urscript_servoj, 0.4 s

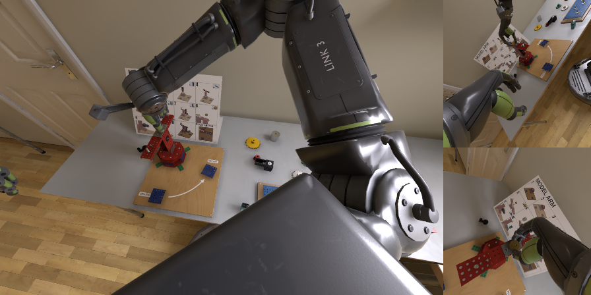R joints 121 15 -122 107 72 -61 100, 494 -19 1012, 0 0 -100, 100 -2 0, 17, tips 9 31 124, 23 62 125, 7 63 124, -10 43 56, -22 42 51. L joints 84 83 -66 109 118 -78 -38, 388 329 1083, 0 0 -100, -42 91 0, 40, tips 15 -19 125, 23 -74 125, 6 -75 126, -10 -40 66, -21 -39 60. Torso joints 430. Base. Head -30 55. Camera 84 -34 1388, 49 -29 -82, -50 -87 0
servoj([2.1105, 0.2624, -2.1314, 1.8752, 1.2619, -1.0615, 1.7477]) # right
rq_move(211) # right
set_thumb([0.009, 0.031, 0.124]) # right
set_index([0.023, 0.062, 0.125]) # right
set_middle([0.007, 0.063, 0.124]) # right
set_ring([-0.010, 0.043, 0.056]) # right
set_little([-0.022, 0.042, 0.051]) # right
servoj([1.4712, 1.4548, -1.1602, 1.8959, 2.0592, -1.3575, -0.6667]) # left
rq_move(148) # left
set_thumb([0.015, -0.019, 0.125]) # left
set_index([0.023, -0.074, 0.125]) # left
set_middle([0.006, -0.075, 0.126]) # left
set_ring([-0.010, -0.040, 0.066]) # left
set_little([-0.021, -0.039, 0.060]) # left
set_torso([0.430])
set_base([0.000, 0.000, 0.0000])
set_head([-0.5202, 0.9624])

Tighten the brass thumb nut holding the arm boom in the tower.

servoj([1.9669, 0.0433, -1.9950, 1.5585, 1.5137, -1.6322, 2.3253]) # right
rq_move(254) # right
set_thumb([0.015, 0.044, 0.121]) # right
set_index([0.023, 0.055, 0.123]) # right
set_middle([0.006, 0.059, 0.123]) # right
set_little([-0.021, 0.041, 0.052]) # right
servoj([1.4690, 1.4557, -1.1617, 1.8987, 2.0580, -1.3532, -0.6669]) # left
set_thumb([0.015, -0.018, 0.125]) # left
set_index([0.023, -0.075, 0.125]) # left
set_torso([0.432])
set_base([0.000, 0.000, 0.0004])
